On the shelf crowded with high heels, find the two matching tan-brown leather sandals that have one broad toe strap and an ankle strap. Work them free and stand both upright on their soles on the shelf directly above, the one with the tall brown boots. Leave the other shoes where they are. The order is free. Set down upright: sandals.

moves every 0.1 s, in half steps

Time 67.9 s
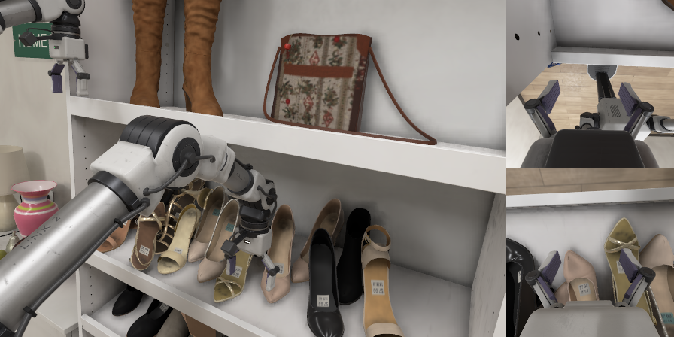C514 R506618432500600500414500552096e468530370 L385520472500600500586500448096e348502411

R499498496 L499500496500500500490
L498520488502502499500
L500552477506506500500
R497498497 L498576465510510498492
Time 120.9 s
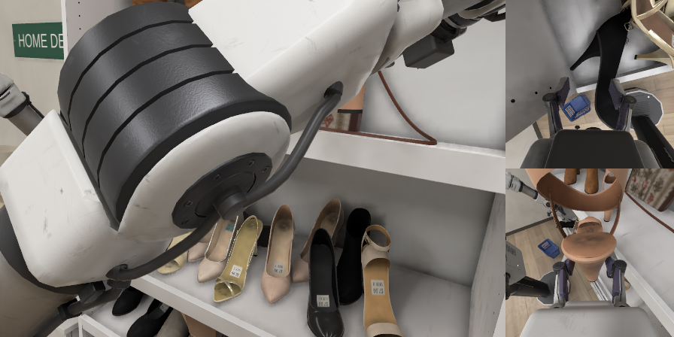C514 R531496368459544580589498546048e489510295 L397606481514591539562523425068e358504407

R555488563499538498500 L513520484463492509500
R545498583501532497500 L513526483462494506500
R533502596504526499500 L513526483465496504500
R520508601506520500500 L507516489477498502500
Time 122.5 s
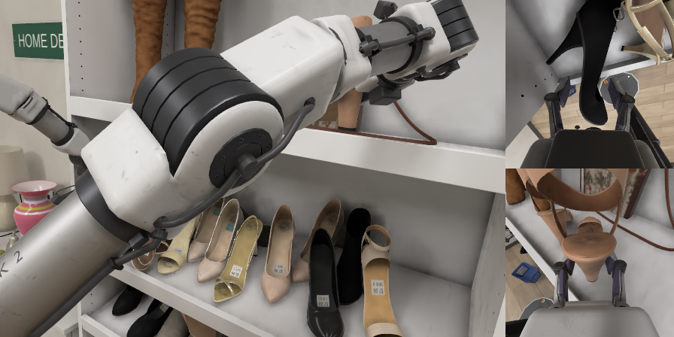C514 R542507408480537591598499522048e490513317 L400611477508599514565505424065e362511415

R492500503 L497502503
R491498499
hold
hold
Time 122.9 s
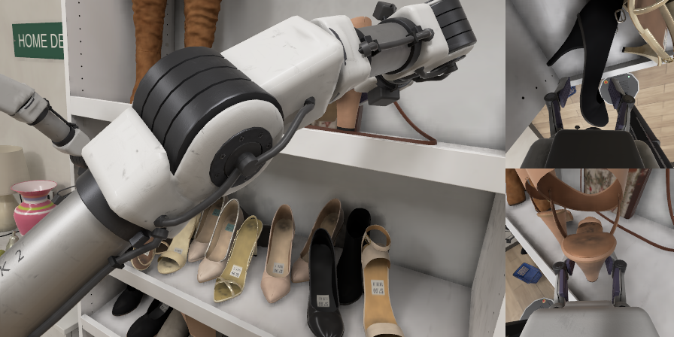C514 R542507409480537591598500522048e490512317 L400612478508599514565505424065e362511415

hold
hold
R494512500
R494526500
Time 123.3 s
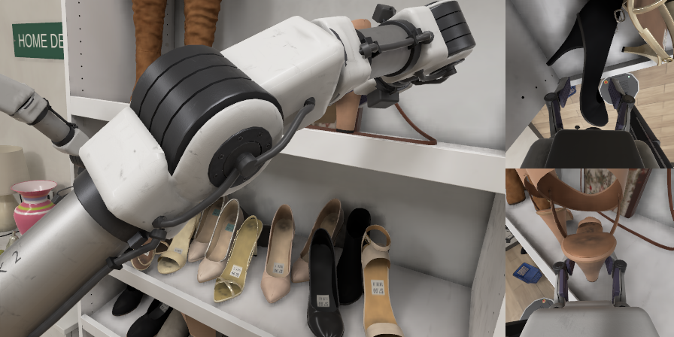C514 R541509409480537591598500522048e490512317 L401612478508599514565505424065e362511415

R493532498
R494528496500500500529
R492516496
R493506498499500498500
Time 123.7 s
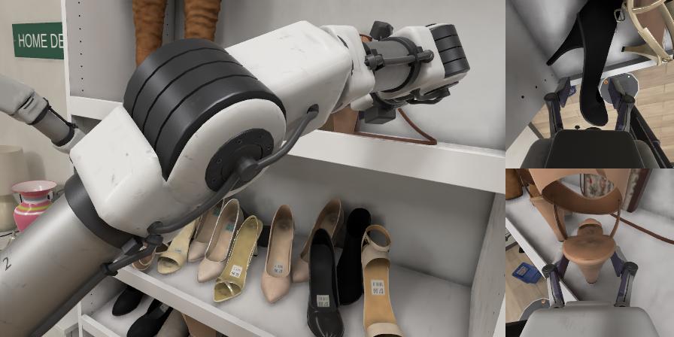C514 R541514409480536591598500522077e490512313 L400612478508599514565505424065e362511415

hold
hold
hold
hold
hold
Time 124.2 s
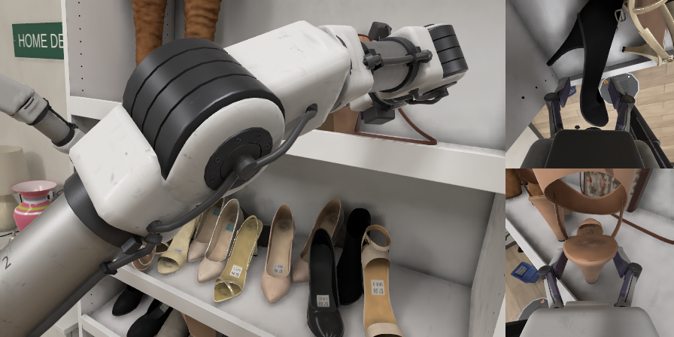C514 R541514409480537591598499522077e490511313 L400612478508599514565505424065e362511415

hold
hold
R500486472
R504474447 L497502499498500501500
R509466431 L500516500496500506500
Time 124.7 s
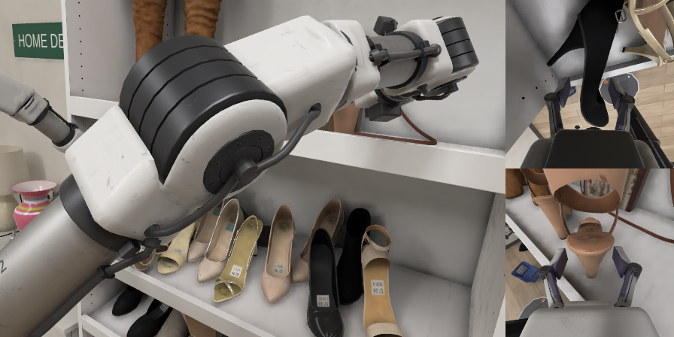C514 R542512404480537591598499522077e490511309 L401612478508599514565505424065e362511415

R510468428 L501530502491500510500
R514474427 L503538508490498512500
R514478427 L502540510488498513500
R514478422 L502540510488498513500
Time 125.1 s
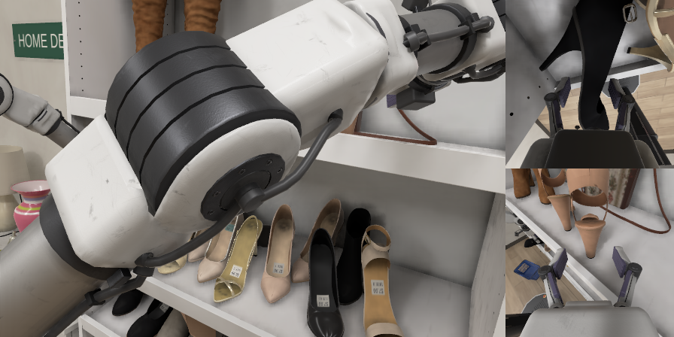C514 R546506389480536591598499522077e492512301 L401619479500600506565505424065e366519421

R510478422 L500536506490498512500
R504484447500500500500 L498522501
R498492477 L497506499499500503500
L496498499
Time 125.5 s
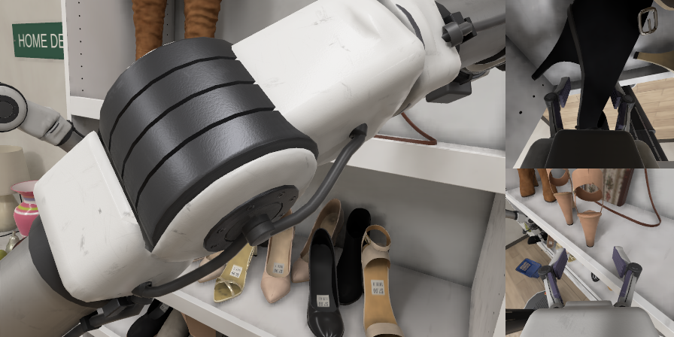C514 R548504378480536591598499522077e493514296 L402624480494600501565505424065e369525425

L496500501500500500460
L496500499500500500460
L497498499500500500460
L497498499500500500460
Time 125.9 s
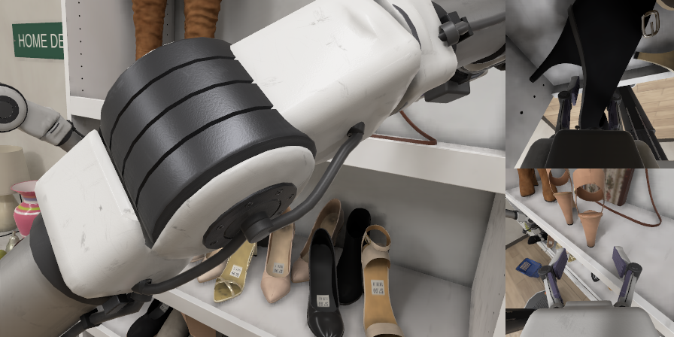C514 R548504378480537591598499522077e493514296 L402624480494600501565505424025e369525425

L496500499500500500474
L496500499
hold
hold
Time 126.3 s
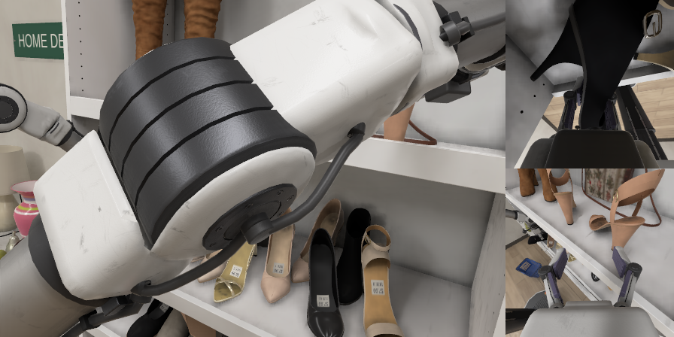C514 R548504378480537591598499522077e493514296 L402624480493600501565505424021e369525425

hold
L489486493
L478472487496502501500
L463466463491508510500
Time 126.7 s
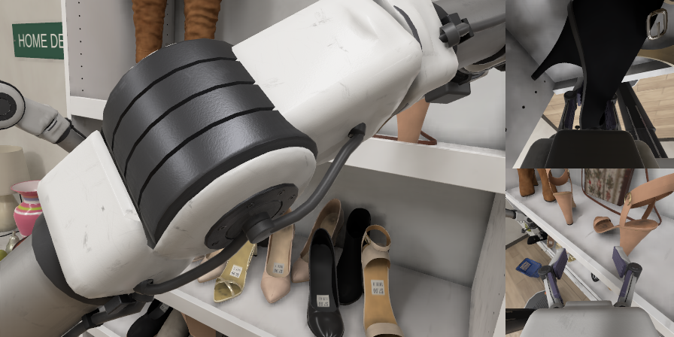C514 R548504379480537591598499522077e493514297 L400622479493600500565505424020e368522424

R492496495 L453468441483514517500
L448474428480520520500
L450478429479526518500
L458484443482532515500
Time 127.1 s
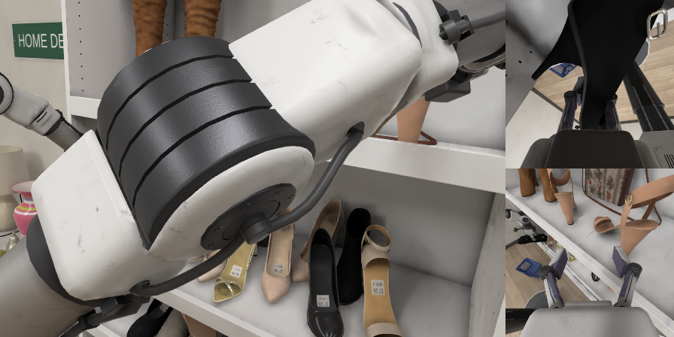C514 R548504378480537591598499522077e493514296 L392617468481598491555503417020e367516418

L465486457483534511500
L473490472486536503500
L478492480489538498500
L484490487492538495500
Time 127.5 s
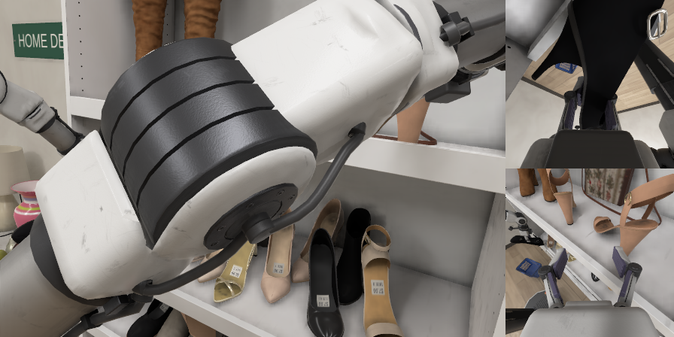C514 R548504378480537591598499522077e493513296 L385615459473595487529495404020e367513414

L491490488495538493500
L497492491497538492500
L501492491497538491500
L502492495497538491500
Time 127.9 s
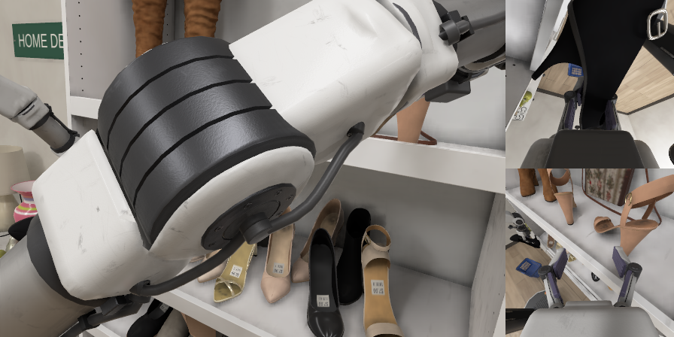C514 R548504378480537591598499522077e493514296 L385614457475596491501491400020e366511410

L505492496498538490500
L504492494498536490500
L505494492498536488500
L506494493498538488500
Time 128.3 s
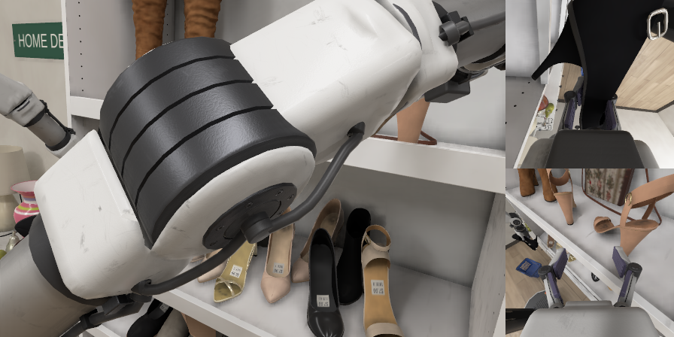C514 R548504378480537591598499522077e493513296 L386613457480598496473490404020e366508407

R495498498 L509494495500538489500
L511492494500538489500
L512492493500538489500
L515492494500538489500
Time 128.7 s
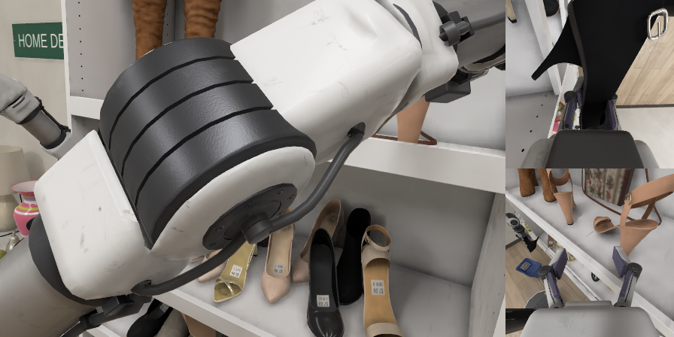C514 R548504378480537591598499522077e493514296 L389612456487599500447493416020e366506403

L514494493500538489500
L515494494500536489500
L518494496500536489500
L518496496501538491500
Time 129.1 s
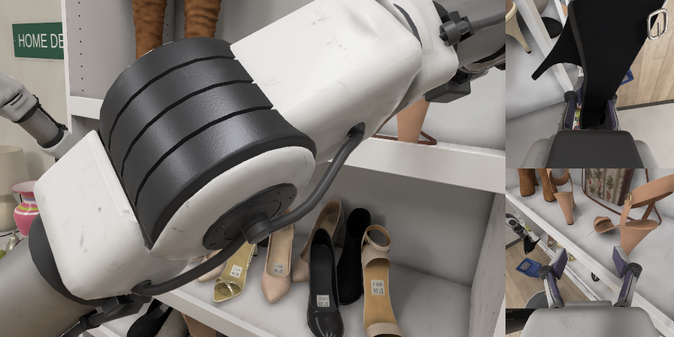C514 R548504378480537591598499522077e493514296 L393612455495600503425498433020e367506400

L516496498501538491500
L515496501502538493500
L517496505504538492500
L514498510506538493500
